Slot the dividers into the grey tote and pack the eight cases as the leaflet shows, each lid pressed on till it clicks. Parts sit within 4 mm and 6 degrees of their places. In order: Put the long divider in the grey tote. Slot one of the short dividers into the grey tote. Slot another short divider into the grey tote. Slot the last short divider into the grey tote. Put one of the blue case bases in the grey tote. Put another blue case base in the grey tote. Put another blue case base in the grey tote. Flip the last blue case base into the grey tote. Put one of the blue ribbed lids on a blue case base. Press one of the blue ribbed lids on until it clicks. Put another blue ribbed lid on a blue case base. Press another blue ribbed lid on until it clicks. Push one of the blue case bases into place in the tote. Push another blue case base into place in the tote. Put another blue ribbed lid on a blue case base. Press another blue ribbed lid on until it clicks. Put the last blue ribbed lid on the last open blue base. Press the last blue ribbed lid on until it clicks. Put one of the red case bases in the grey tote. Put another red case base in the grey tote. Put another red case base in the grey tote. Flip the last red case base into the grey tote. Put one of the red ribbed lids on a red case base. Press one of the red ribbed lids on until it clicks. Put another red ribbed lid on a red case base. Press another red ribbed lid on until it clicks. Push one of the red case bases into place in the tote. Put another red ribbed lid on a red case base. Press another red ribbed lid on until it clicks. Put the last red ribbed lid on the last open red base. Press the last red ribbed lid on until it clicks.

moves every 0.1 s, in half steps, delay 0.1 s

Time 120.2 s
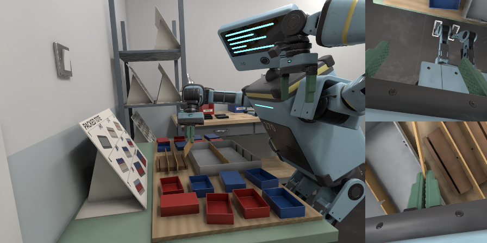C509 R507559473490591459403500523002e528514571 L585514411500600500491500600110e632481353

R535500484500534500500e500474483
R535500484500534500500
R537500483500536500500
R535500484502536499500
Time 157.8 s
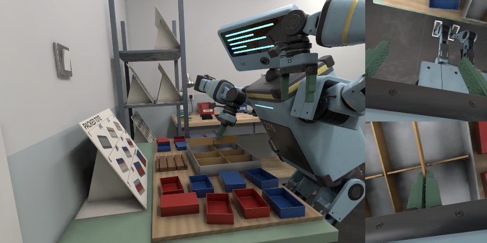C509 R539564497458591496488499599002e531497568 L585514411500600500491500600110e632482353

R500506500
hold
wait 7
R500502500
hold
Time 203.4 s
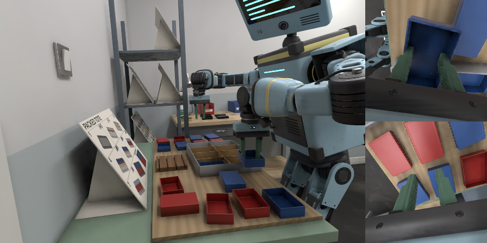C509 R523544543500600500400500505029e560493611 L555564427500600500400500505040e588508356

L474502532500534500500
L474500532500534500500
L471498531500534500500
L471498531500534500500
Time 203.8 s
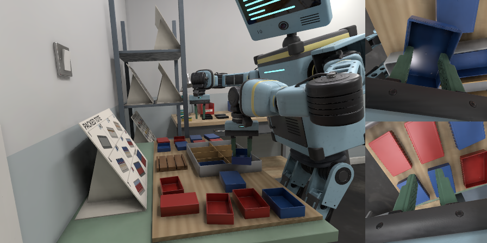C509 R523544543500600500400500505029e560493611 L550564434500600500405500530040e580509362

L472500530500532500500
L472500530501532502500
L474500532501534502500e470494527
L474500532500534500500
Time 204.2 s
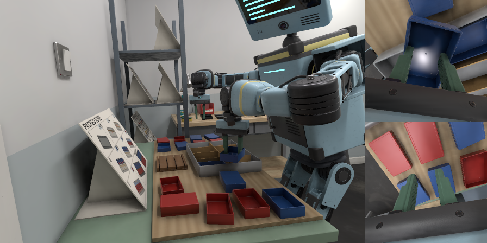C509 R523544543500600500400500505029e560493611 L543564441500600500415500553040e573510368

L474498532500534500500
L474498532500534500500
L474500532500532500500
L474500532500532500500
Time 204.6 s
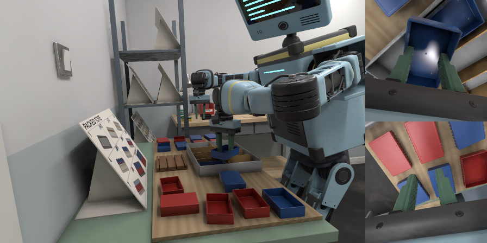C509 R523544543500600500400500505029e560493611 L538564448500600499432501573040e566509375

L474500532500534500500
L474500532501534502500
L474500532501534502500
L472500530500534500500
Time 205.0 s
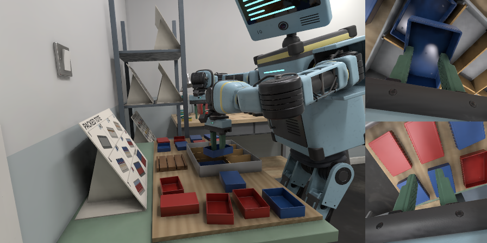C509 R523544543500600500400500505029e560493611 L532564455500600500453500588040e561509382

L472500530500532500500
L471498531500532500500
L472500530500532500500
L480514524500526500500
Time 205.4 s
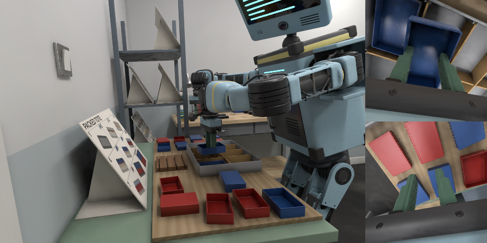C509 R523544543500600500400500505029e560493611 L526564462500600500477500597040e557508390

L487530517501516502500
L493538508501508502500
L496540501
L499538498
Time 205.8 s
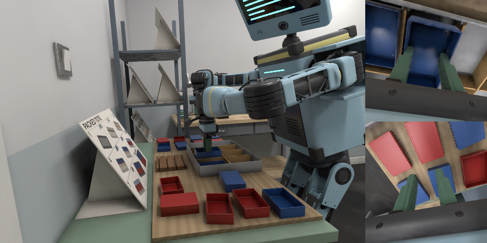C509 R523544543500600500400500505029e560493611 L523571465500600500488500599040e555510395

L500536500
L500528500
L500518500
L502510499
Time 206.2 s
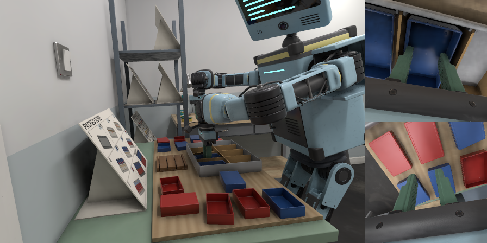C509 R523544543500600500400500505029e560493611 L523578465500600500487500599040e556514395

L502506499
hold
hold
L500504500500500500490
hold
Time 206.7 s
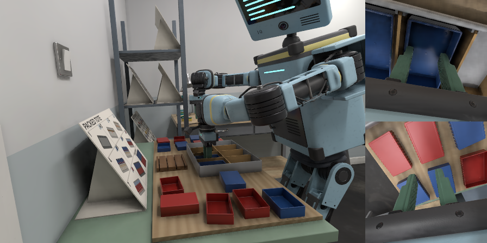C509 R523544544500600500400500505029e560493611 L523578465500600500487500599040e556514395

hold
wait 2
L500498500
hold
hold
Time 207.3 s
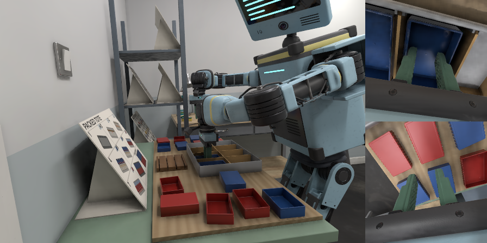C509 R523544543500600500400500505029e560493611 L523579465500600500487500599030e556515395

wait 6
L500490500
L500478500
L500462500
L502454499
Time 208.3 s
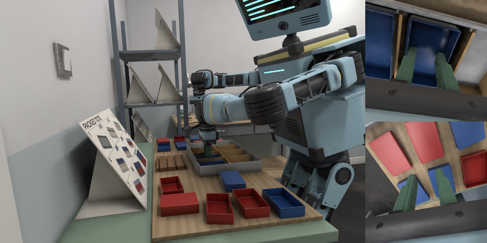C509 R523544543500600500400500505029e560493611 L523576465500600500487500599030e556513395

L507450490500494500500
L514456475500486500500
L520474456500476500500
L525494440499468498500
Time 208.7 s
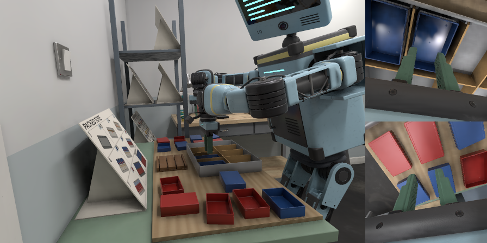C509 R523544544500600500400500505029e560493611 L525566462499600500482500598030e556509391

L529504434499466498500
L532502435500466500500
L533502434500464500500
L533504434500464500500
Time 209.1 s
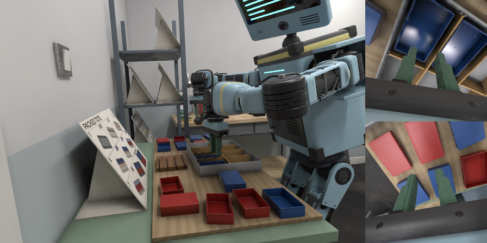C509 R523544543500600500400500505029e560493611 L531566448499600500459500591030e564508378

L533504434500466500500
L532502435499466498500
L530500436500466497500
L532500435502466499500
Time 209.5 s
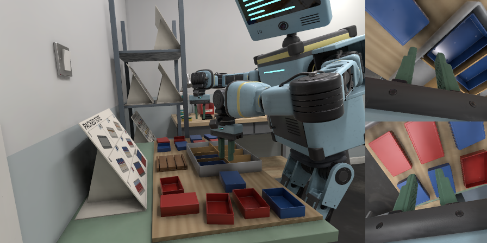C509 R523544543500600500400500505029e560493611 L538566434500600500436500577030e575508366

L532502435500466500500e560484454
L532502435500466500500
L530502436500466500500
L532504435499464498500
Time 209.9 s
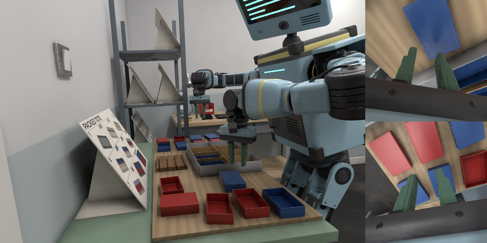C509 R523544543500600500400500505029e560493611 L545566417500600500416499555030e592505353

L533502434499464498500
L535502432500466500500
L533502434500466500500
L533500434500466500500
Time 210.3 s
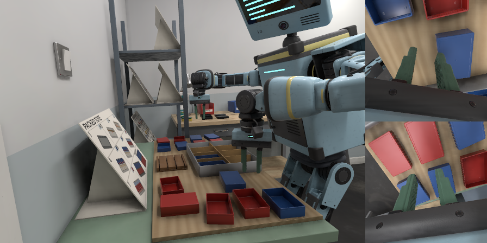C509 R523544543500600500400500505029e560493611 L552567405500600500406500534030e603503348

L532500435500466500500
L530502436499466498500
L530506439499466498500
L528512443500468500500
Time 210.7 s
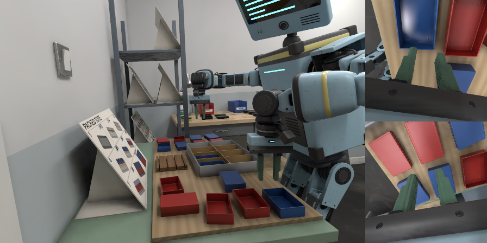C509 R523544543500600500400500505029e560493611 L559567388500600500400500505030e622497343

L520528463500480500500
L510540483500490500500
L501542494
L498536497
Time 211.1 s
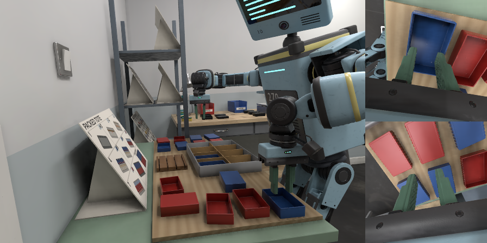C509 R523544543500600500400500505029e560493611 L563573382500600500400500491030e626497343

L500526500
L500516500
L500508500
hold
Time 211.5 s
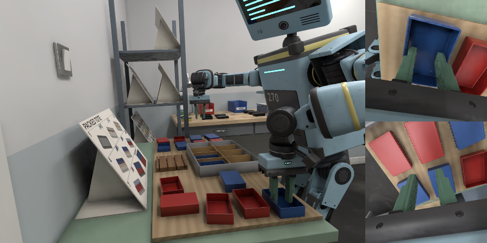C509 R523544543500600500400500505029e560493611 L563579381500600500400500491030e625498343

hold
L501500502500500500515
hold
hold
hold
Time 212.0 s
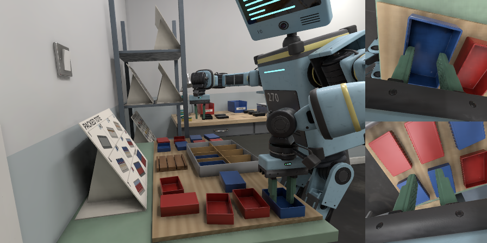C509 R523544543500600500400500505029e560493611 L563579381500600500400500491040e625498343

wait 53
L500492500
L499484498
L499472498
L500462500
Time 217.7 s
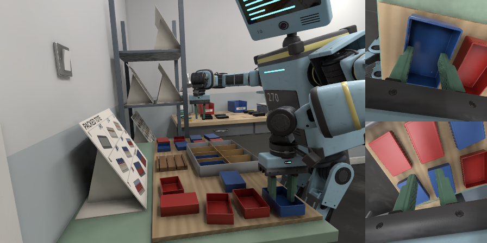C509 R523544543500600500400500505029e560493611 L563577381500600500400500491040e625498343

L500456500
L498454501500502500500
L493460518500510500500
L485468541500518500500
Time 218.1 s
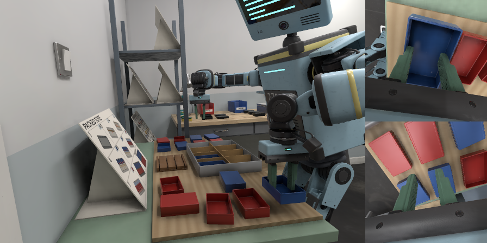C509 R523544543500600500400500505029e560493611 L563568381500600500400500491040e627496343

L474482563499524498500
L467494576500530500500e421520511
L466500579500534500500
L467500576500534500500
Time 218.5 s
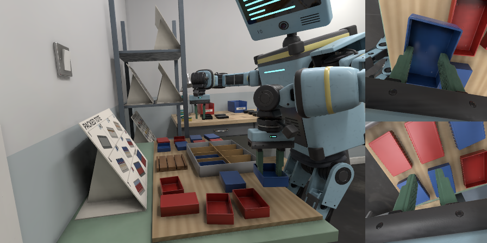C509 R523544543500600500400500505029e560494611 L558564394500600500400500509040e616499344

L465498578500534500500
L466500579502534499500
L467500581500532500500
L467502581500532500500
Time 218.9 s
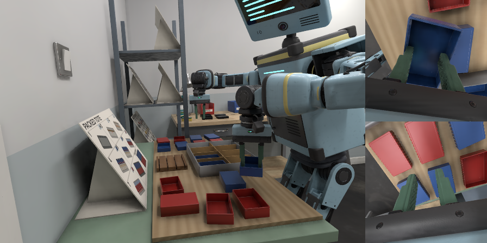C509 R523544543500600500400500505029e560494611 L550564411501600500406501535040e597503350

L468502578500534500500
L468502578501534502500
L468498578501534502500e432504557
L471496578500534500500
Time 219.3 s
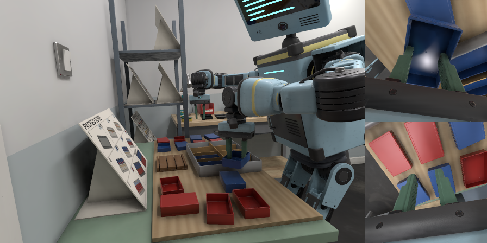C509 R523544543500600500400500505029e560494611 L543564431500600500420500560040e576508364

L469496580500534500500
L470500581502532499500
L467498581502532499500
L466500579501534502500
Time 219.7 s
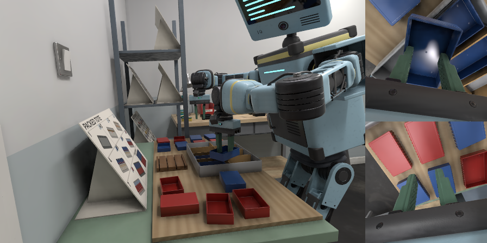C509 R523544543500600500400500505029e560493611 L537564446501600500435501576040e566508375

L466502579501534502500
L466502579500534500500
L466502579500534500500
L466500579501532502500
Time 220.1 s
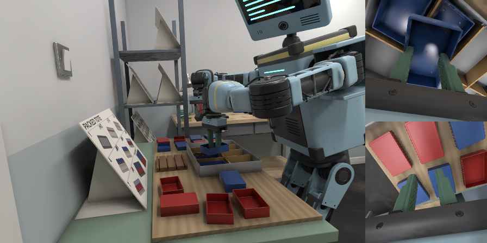C509 R523544543500600500400500505029e560493611 L528564466501600499460501592040e554509396

L466500579501532502500
L469504577501532502500
L478516555500524500500
L488530531500514500500
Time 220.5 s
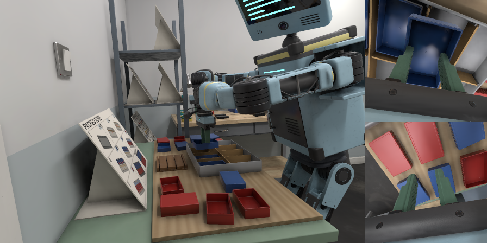C509 R523544543500600500400500505029e560493611 L522564481501600500481500598040e550508409

L495540511
L498542501
L499536498
L499532498
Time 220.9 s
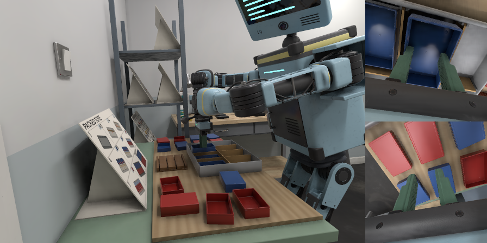C509 R523544543500600500400500505029e560493611 L521572485501600499487501599040e550512414

L499524498
L500516500
L498510501
L500506500
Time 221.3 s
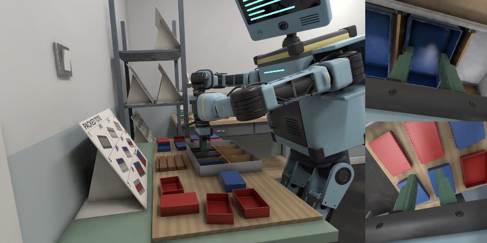C509 R523544543500600500400500505029e560493611 L520578485501600500487501599040e551514415

L500504500
hold
hold
L500502500500500500490
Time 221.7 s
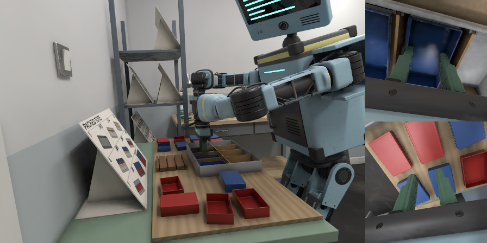C509 R523544543500600500400500505029e560493611 L520578485500600500487500599040e551515415

hold
hold
hold
hold
hold
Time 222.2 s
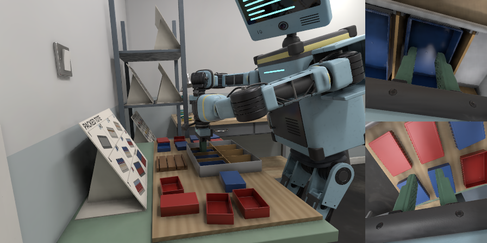C509 R523544543500600500400500505029e560493611 L520578485500600500487500599030e551515415

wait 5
L500490500
L500480500
L499466498
L499454496500500500505
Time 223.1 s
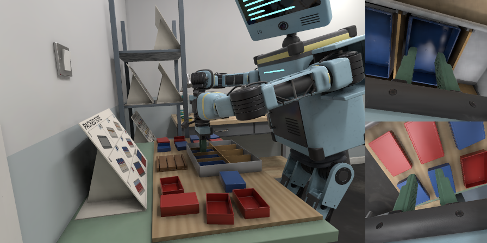C509 R523544543500600500400500505029e560493611 L520575485500600500487500599030e551514415

L502450489500494500500
L507456480500488500500
L511472465499478498500
L512492449499470498506
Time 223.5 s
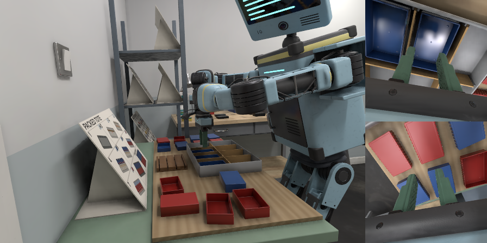C509 R523544544500600500400500505029e560493611 L521565482500600500480500598035e550509411

L514502445500466500500
L516502444500466500504
L516500444500466500500
L514500445500466500504
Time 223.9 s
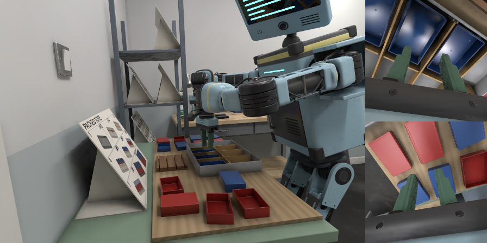C509 R523544543500600500400500505029e560493611 L524565470500600500456500590045e553509400

L514502445500466500500
L513502443499466498505
L513502443499466498500
L514502445500466500504
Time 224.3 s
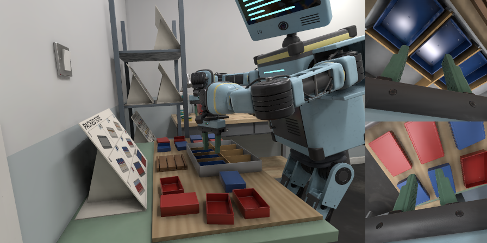C509 R523544543500600500400500505029e560493611 L527565457500600500434501575054e558510388

L516502444500466500500
L516500444500468500505
L514500445500468500500
L514502445500466500504
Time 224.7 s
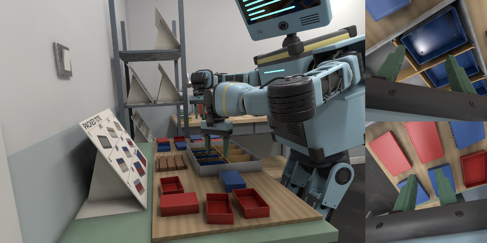C509 R523544543500600500400500505029e560493611 L531566445500600500417500556063e565510377

L514504445500466500500
L513504446500466500505
L513502446500466500500
L513502446499466498504
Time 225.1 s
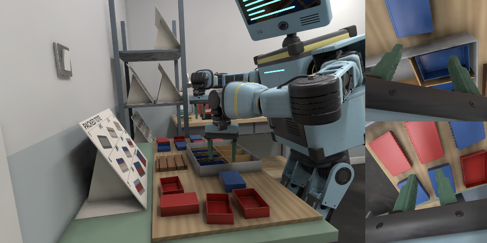C509 R523544543500600500400500505029e560493611 L533566433500600500406500533072e573510368

L513502443499466498500
L514504445500468500504
L514510448500470500500
L513518456500472500500
